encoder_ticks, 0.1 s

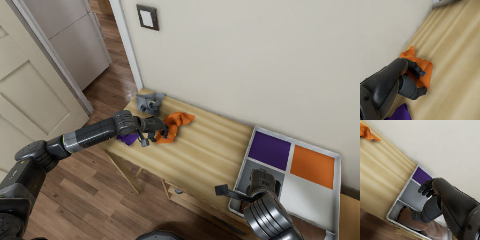R joints 55 55 -53 130 42 -87 59, 435 -206 973, 5 0 -100, 100 4 5, 58, tips 15 10 124, 21 83 125, 4 83 126, -12 83 121, -27 86 109. L joints 46 47 -52 101 50 -60 20, 518 205 859, 1 0 -100, -91 42 -1, 29, tips 14 -25 125, 24 -68 125, 6 -69 125, -10 -40 66, -22 -39 59. Torso joints 312. Base. Camera 182 -123 1613, 50 31 -81, 47 -88 -5
2669,2675,1446,3526,2529,1053,2722,58,15,10,124,21,83,125,4,83,126,-12,83,121,-27,86,109,2570,2584,1453,3192,2612,1364,2270,29,14,-25,125,24,-68,125,6,-69,125,-10,-40,66,-22,-39,59,312,0,0,2048

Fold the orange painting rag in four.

2669,2675,1446,3526,2528,1053,2722,58,15,10,124,21,84,125,4,83,126,-13,84,121,-27,86,109,2568,2583,1452,3190,2611,1366,2270,29,15,-25,125,24,-69,125,6,-69,125,-10,-40,66,-21,-40,59,312,0,0,2048
